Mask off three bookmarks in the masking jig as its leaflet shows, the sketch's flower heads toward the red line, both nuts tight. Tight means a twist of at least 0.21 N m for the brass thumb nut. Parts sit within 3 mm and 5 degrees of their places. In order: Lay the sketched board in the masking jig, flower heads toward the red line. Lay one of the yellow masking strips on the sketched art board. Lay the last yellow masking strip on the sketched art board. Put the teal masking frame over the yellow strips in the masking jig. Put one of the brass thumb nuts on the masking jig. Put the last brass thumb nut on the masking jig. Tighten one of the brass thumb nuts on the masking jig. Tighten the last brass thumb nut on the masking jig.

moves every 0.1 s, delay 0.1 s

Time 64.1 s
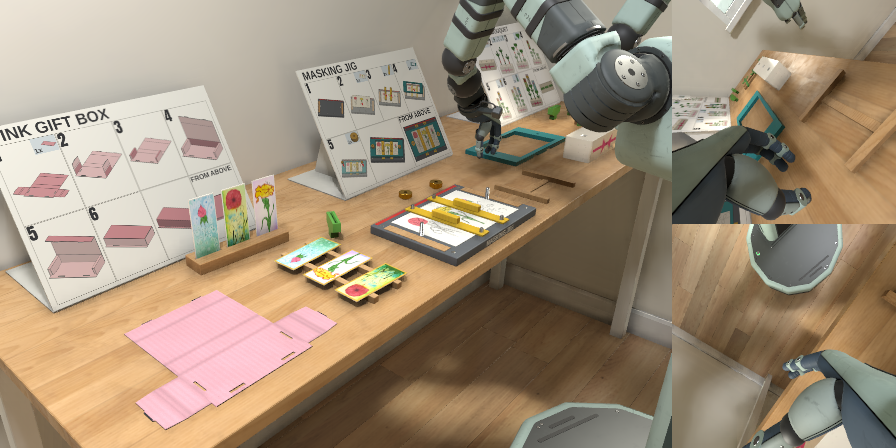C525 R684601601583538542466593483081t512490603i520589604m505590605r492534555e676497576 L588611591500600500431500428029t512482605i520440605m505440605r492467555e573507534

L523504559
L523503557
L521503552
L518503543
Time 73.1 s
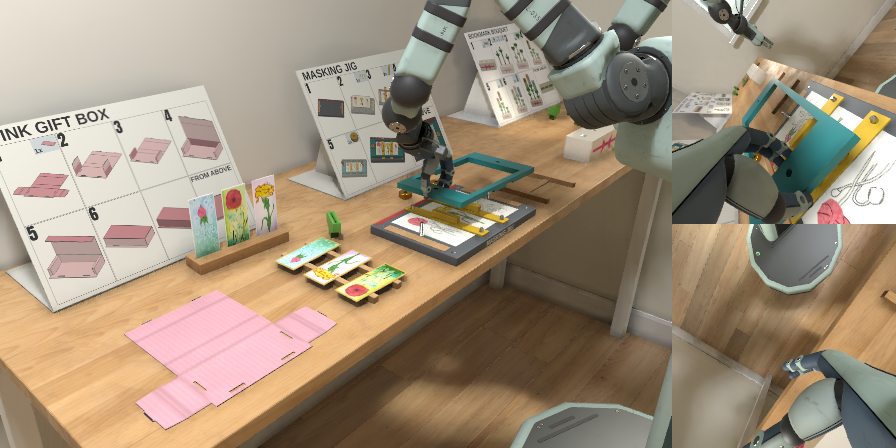C525 R684601601583537541467593483081t512490603i520589604m505590605r492534555e676497576 L547610525502600505432505427037t512485604i521436605m505436605r492465547e553502493

L483505464
L490511478
L496512491
L500509497
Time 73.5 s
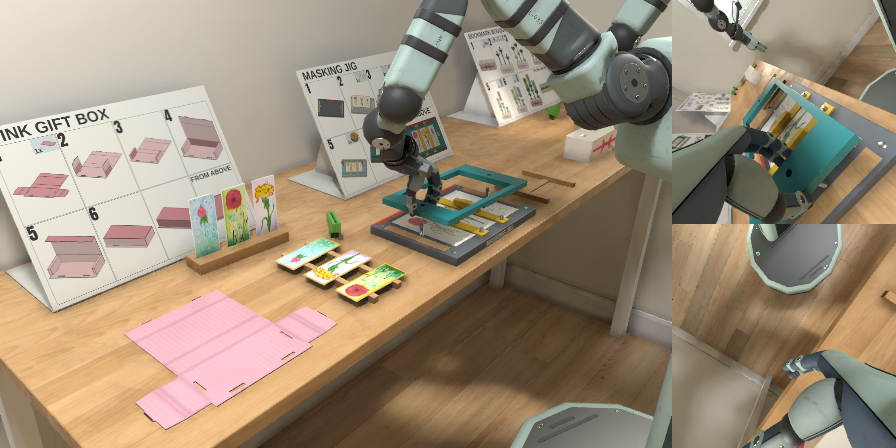C525 R684601601583537541467593483081t512490603i520589604m505590605r492534555e676497576 L540611510502600505432506427037t512485604i521436605m505436605r492465547e549506489

L501504500
hold
hold
hold
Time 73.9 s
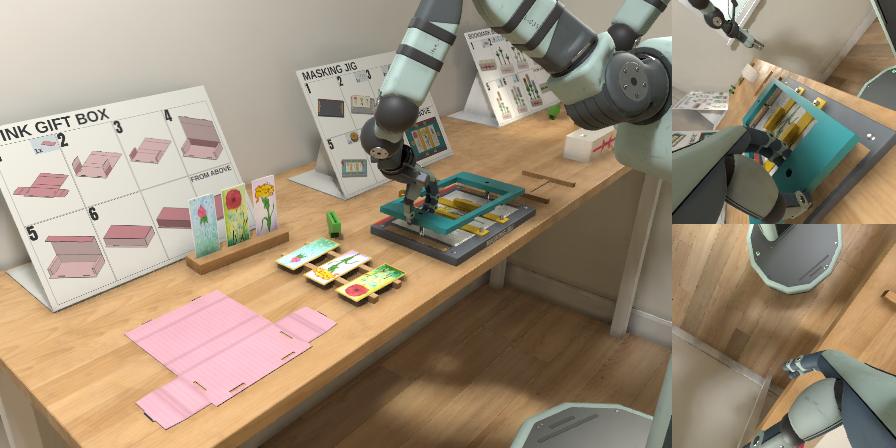C525 R684601601583537541467593483081t512490603i520589604m505590605r492534555e676497576 L539615509502600505432505427037t512485604i521436605m505436605r492465547e547508489

hold
L502498500
L503498500
L503498500
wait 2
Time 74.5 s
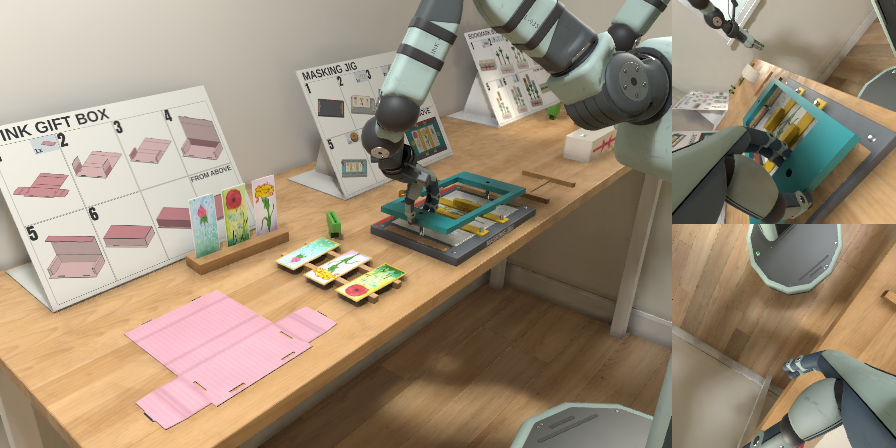C525 R684601601583537541467593483081t512490603i520589604m505590605r492534555e676497576 L540615509502600505432505427037t512485604i521436605m505436605r492465547e547508489

L502500500502500499500
L503501499
L503501499502500499500
L503501499502499499500
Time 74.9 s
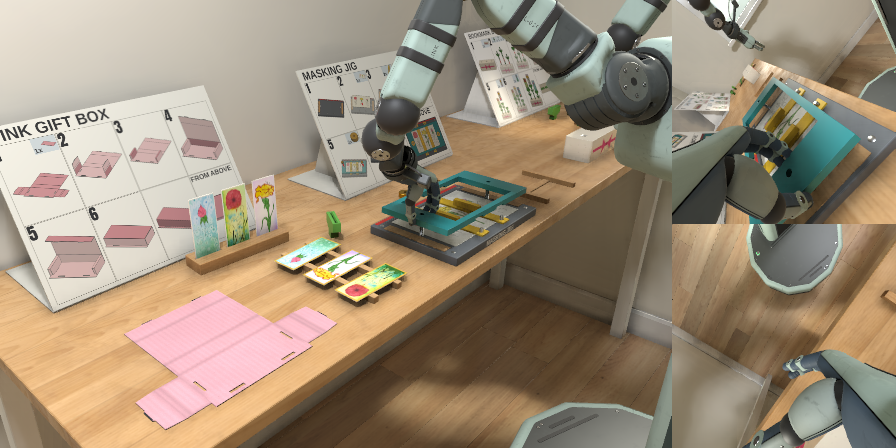C525 R684601601583537541467593483081t512490603i520589604m505590605r492534555e676497576 L540615509503600506432506427037t512485604i521436605m505436605r492465547e547509489

L503501500
L502502500502500499500
L502502500
L501503499
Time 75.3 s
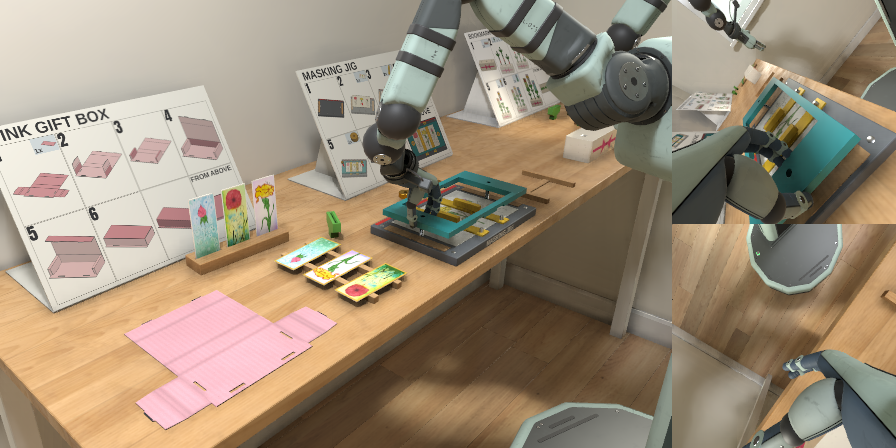C525 R684601601583537541467593483081t512490603i520589604m505590605r492534555e676497576 L540617509504600508432508427037t512485604i521436605m505436605r492465547e546510488

L501503499
L501503499
hold
hold
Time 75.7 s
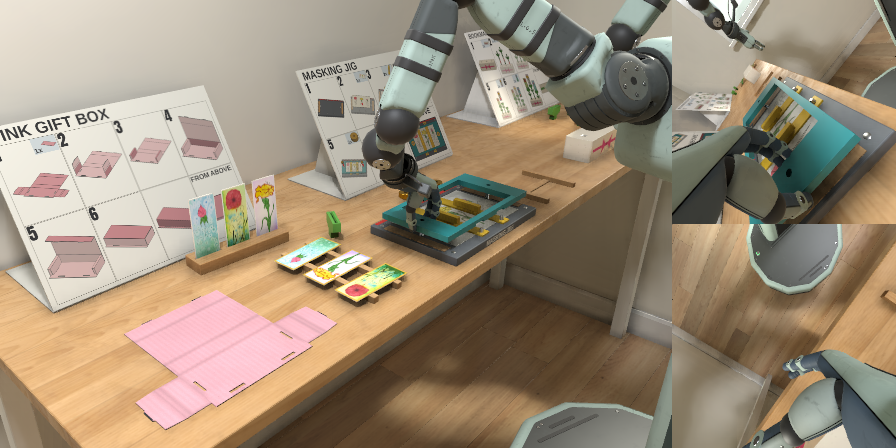C525 R684601601583537541467593483081t512490603i520589604m505590605r492534555e676497576 L540618509504600508432508427037t512485604i521436605m505436605r492465547e545511487

hold
L502503500
L502507500
L502509499
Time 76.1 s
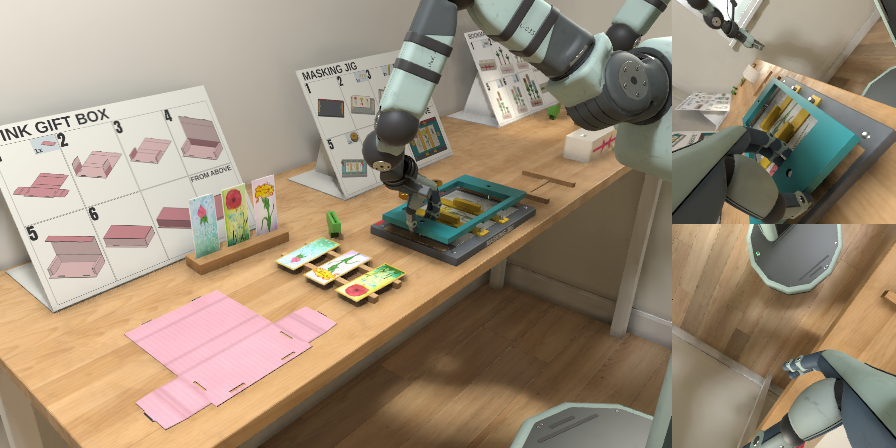C525 R684601601583537541467593483081t512490603i520589604m505590605r492534555e676497576 L540619509504600508432508427037t512485604i521436605m505436605r492465547e544512488

L501509499
hold
L502501499t504465488i497520495m499521492r500499500
hold
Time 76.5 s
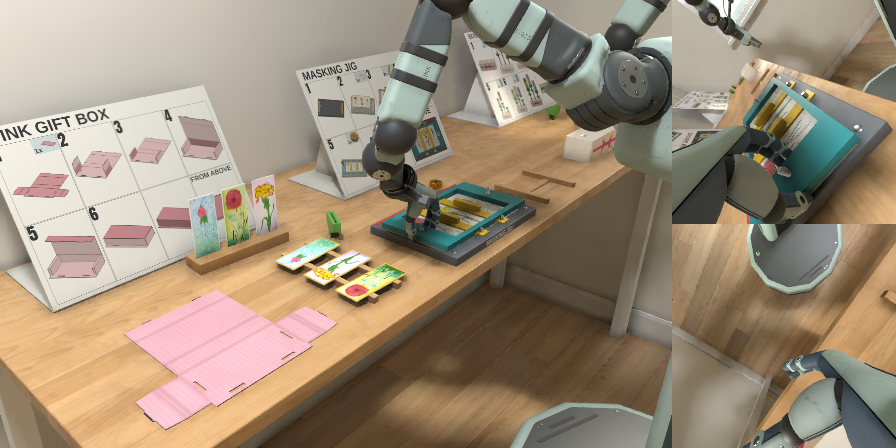C525 R684601601583537541467593483081t512490603i520589604m505590605r492534555e676497576 L540623509504600508432508427037t512486604i521436605m505436605r492464547e543515487

hold
L501499500500500500500t504470491i498517496m500518493
Lt502487498i499507499m500508498
Lt500501500i501500500m500499500
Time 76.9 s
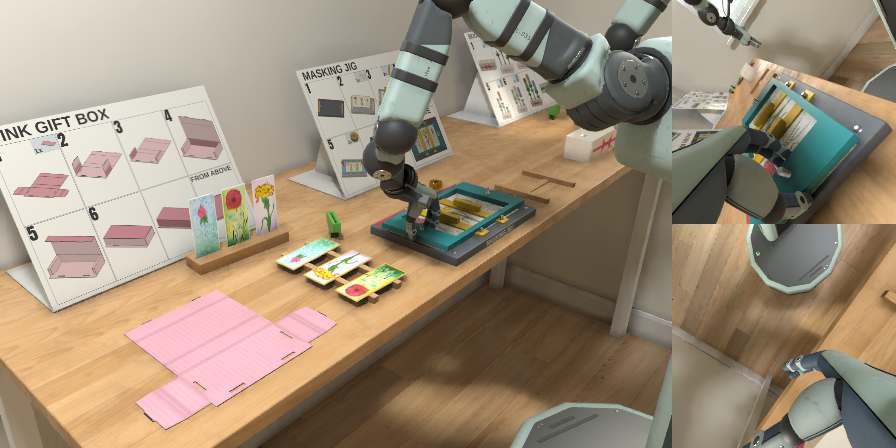C525 R684601601583537541467593483081t512490603i520589604m505590605r492534555e676497576 L540623509503600507432508427037t512486604i520436605m505436605r492464547e543515488

Li500499500
Li500499500m500499500
Lt500499500i500499500m500499500
Lt500501500i500498500m500498500
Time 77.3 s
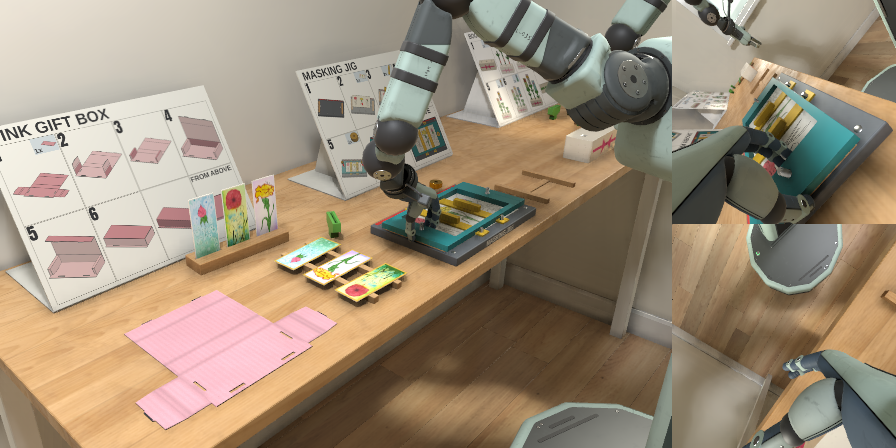C525 R684601601583537541467593483081t512490603i520589604m505590605r492534555e676497576 L540623509504600508432508427042t512488604i520434605m505434606r492464547e543515488

Lt500506500i500494500m500494500r500501502
Lt501509500i500491500m500492500r500502505
Lt501510500i500490500m500490500r500502505
Lt501508500i500491500m500491500r500502505
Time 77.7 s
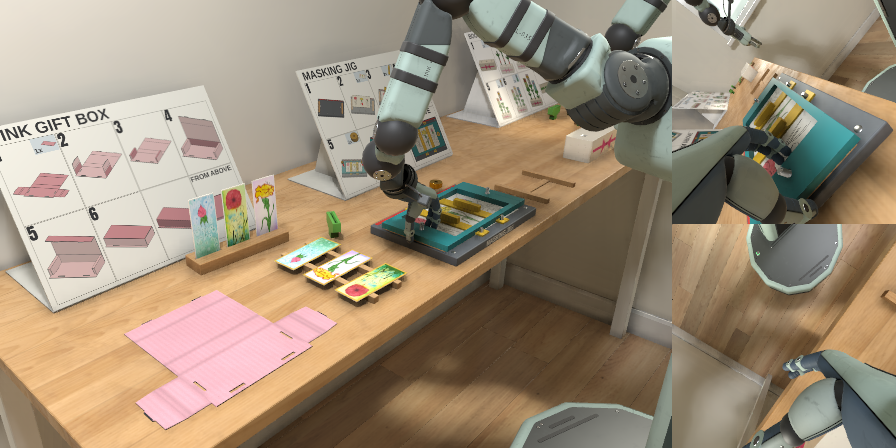C525 R684601601583537541467593483081t512490603i520589604m505590605r492534555e676497576 L540623509504600508432508427055t512495604i520427606m505427606r492465550e543515487

Lt500504500i500495500m500495499r500501504
Li500499500m500499499r500500503
L501492500
L501483500
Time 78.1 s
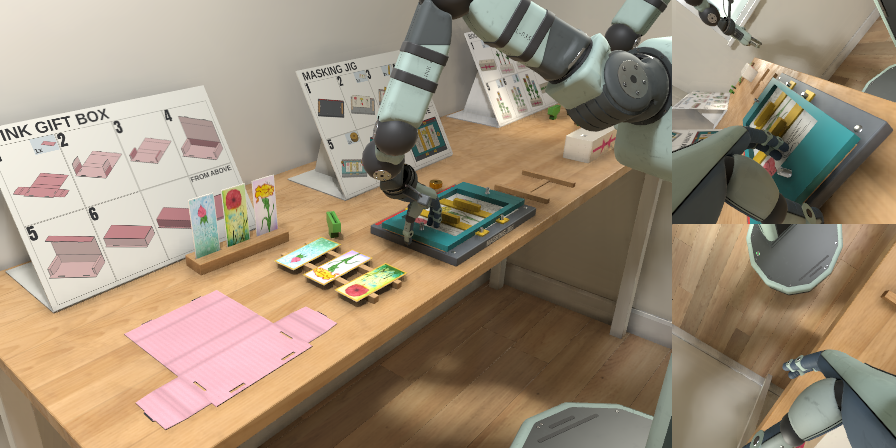C525 R684601601583537541467593483081t512490603i520589604m505590605r492534555e676497576 L540623509504600508432508427067t513500604i520421606m505421605r492466555e543515487

L501472504500497500500r500500501
L500466510499492500500
L498472522499482501500e517479509
L495483534499472501500e513485511
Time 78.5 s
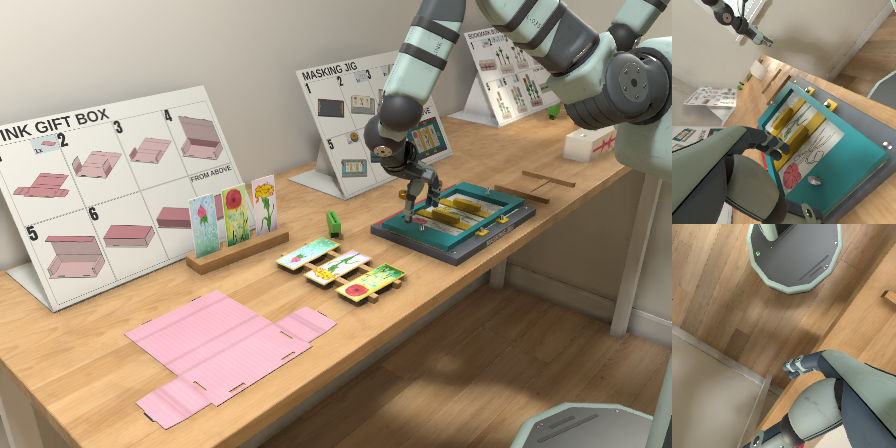C525 R684601601583537541467593483081t512490603i520589604m505590605r492534555e676497576 L540611512503600507438507422066t512500604i520421606m505421605r492466556e548507488

L493494541499467500500
L492499543499466500500
L492501542500466500500
L493501540500466500500
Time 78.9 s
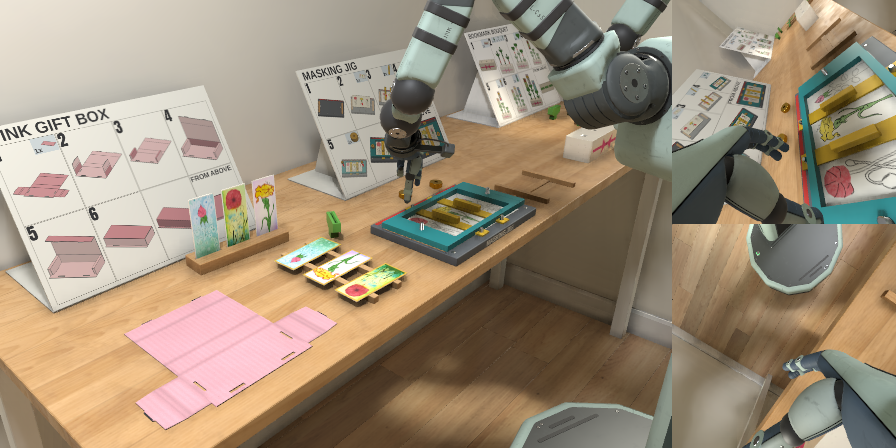C525 R684601601583537541467593483081t512490603i520589604m505590605r492534555e676497576 L536609529500600506481506402066t512500604i520421606m505421605r492466556e553502492

L494501537499466500500
L497502535499466500500
L499502532499466500500
L500501528499466500500
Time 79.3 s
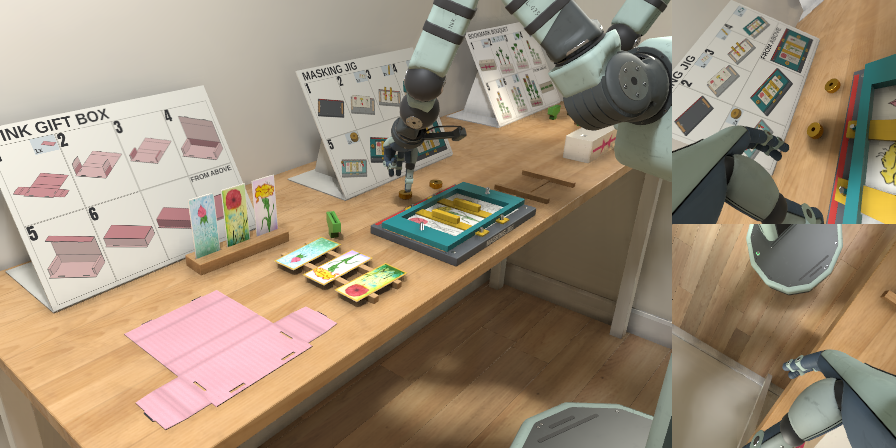C525 R684601601583537542467593483081t512490603i520589604m505590605r492534555e676497576 L534611545498600504529504404066t512500604i520421606m505421605r492466556e557500502

L502501525499465500500
L504501523500465500500e543500553
L505502521500465500500e545505548
L504501519500465499500e546509544
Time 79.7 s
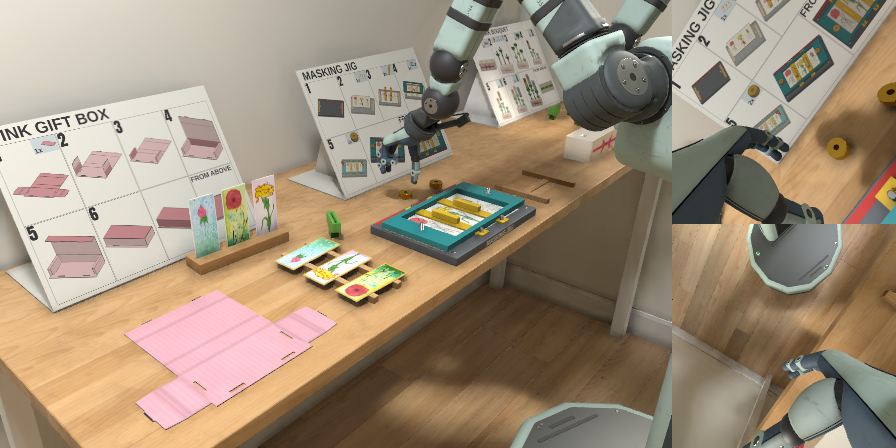C525 R684601601583537542467593483081t512490603i520589604m505590605r492534555e676497576 L534611554497600501567503425066t512500604i520421606m505421605r492466556e571498522

L505502516500465499500
L506501514501465499500
L507502512501465500500e525513521
L507502510500465500500e515513516
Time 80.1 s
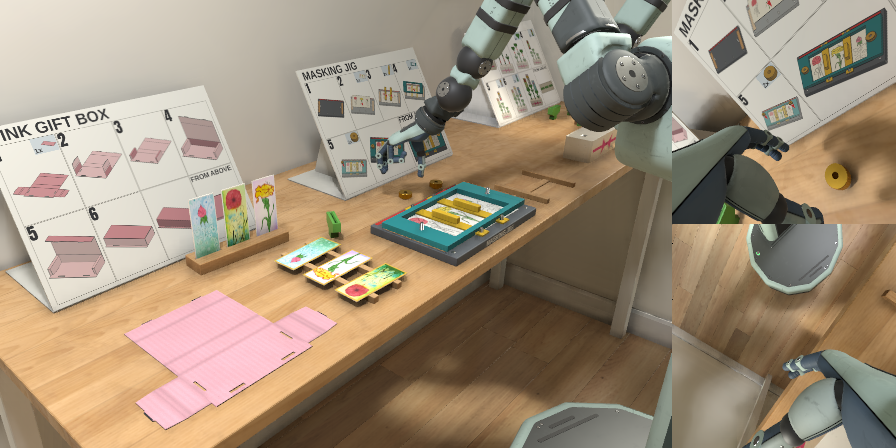C525 R684601601583538541466593483081t512490603i520589604m505590605r492534555e676497576 L537612562499600500596501472066t512500604i520421606m505421605r492466556e589502538

L506502509500469499500e503511510
L505502507501473499500e495509507
L504501505501480499500e495508505
L504501503500486500500e498507505
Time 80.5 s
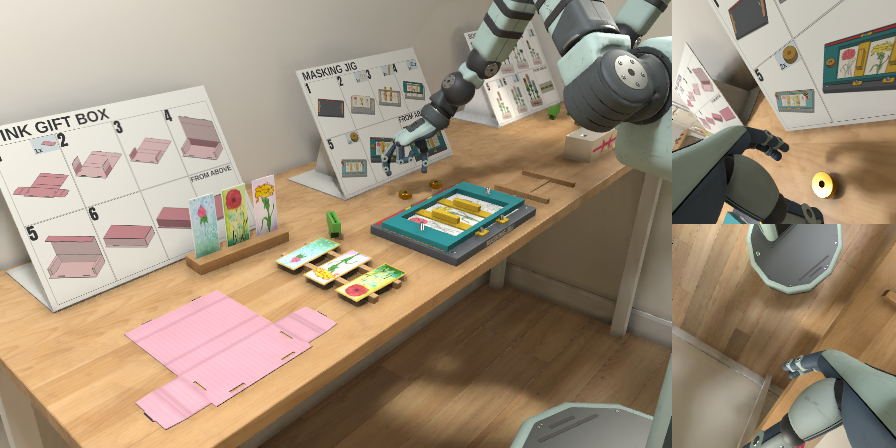C525 R684601601583538542466593483081t512490603i520589604m505590605r492534555e676497576 L539613565500600500599500510066t512500604i520421606m505421605r492466556e592506542

L503500501500492500500e500505504
hold
hold
hold
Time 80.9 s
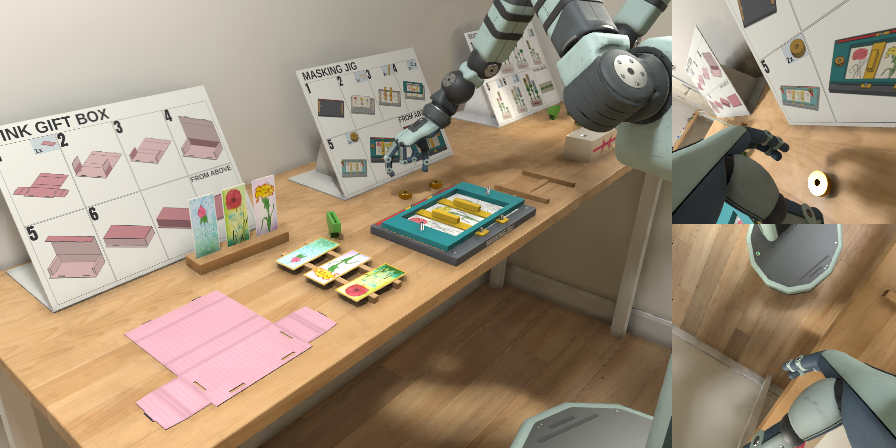C525 R684601601583538541466593483081t512490603i520589604m505590605r492534555e676497576 L540614566500600500597500524066t512500604i520421606m505421605r492466556e592508543

hold
hold
L499499498
hold
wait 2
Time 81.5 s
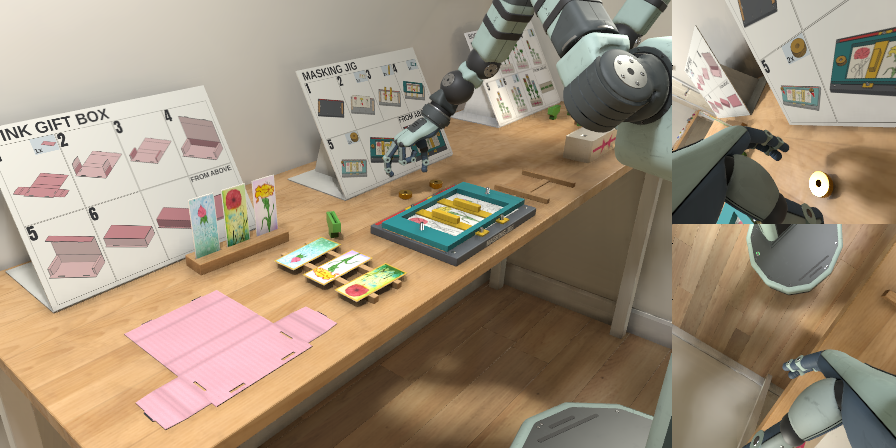C525 R684601601583538541466593483081t512490603i520589604m505590605r492534555e676497576 L540614566500600500597500524066t512500604i520421606m505421605r492466556e591508543

L500508499t500497500i500502500m500503500
L500517499t500494500i500505500m500505500
L500523499i500504500m500505500
L500523500t500495500i500504500m500505500
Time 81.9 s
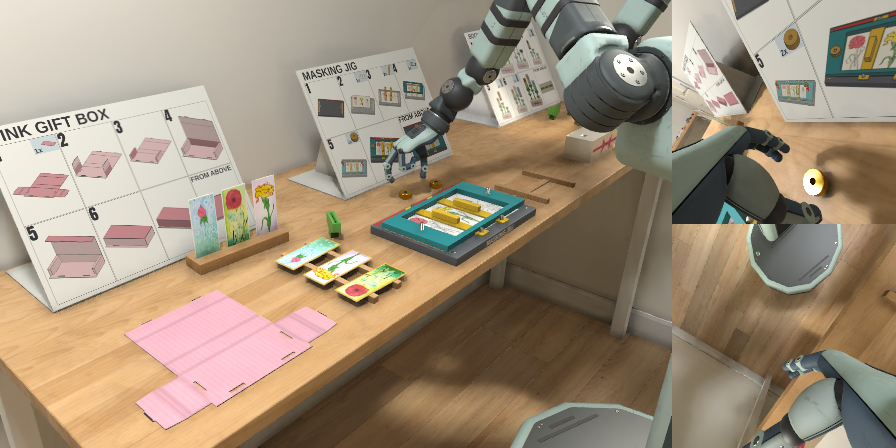C525 R684601601583538541466593483081t512490603i520589604m505590605r492534555e676497576 L540618566500600500597500524059t513497604i520424606m505425605r492466556e590510545

L500522500t500496500i500504500m500505500
L500519499i500504500
L500511499t500497500i500501500m500501500
L501504499t500491500i500503500m500504500r500500498
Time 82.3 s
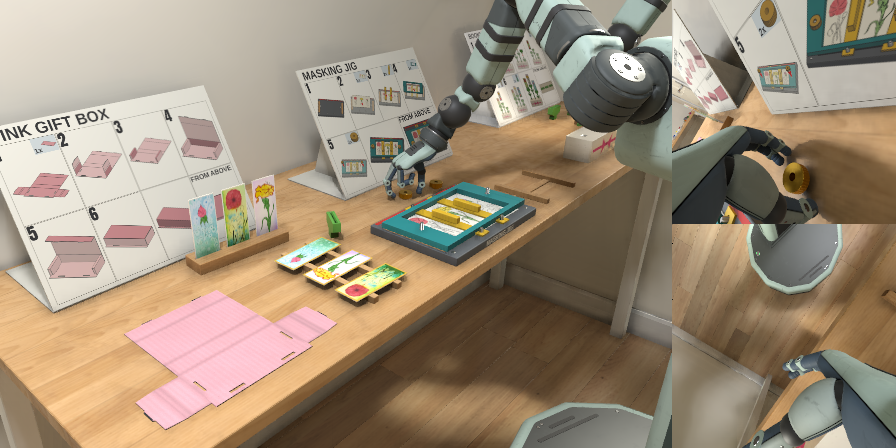C525 R684601601583538541466593483081t512490603i520589604m505590605r492534555e676497576 L539627566500600500597500524050t513492604i520429606m505430605r492466556e588518549

Lt500499500i500499500m501500500r499500500
Li500501500r499500500
Lr500500501
Lt500502500m500499500
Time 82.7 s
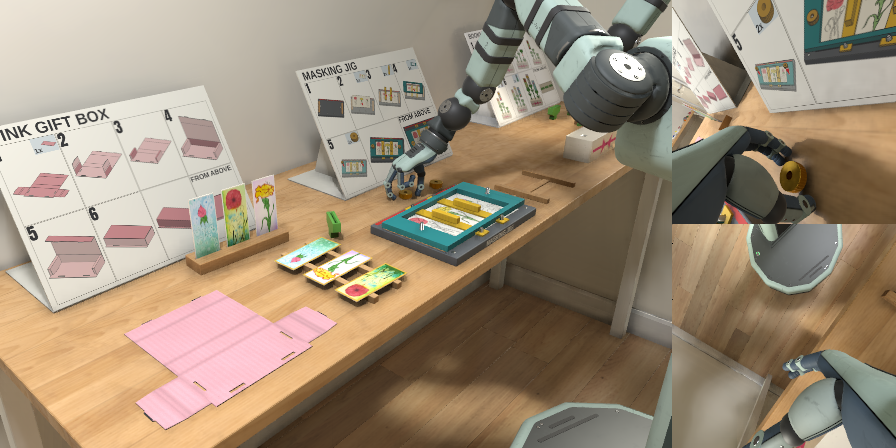C525 R684601601583538541466593483081t512490603i520589604m505590605r492534555e676497576 L539628566500600500597500524048t512490604i520429606m506430605r491466555e588519549

Lt500496500i500503500m500504500
Lt500495500i500505500m500505500
Lt500495500
Lt500496500i500505500m500505500
Lt500496500i500505500m500505500
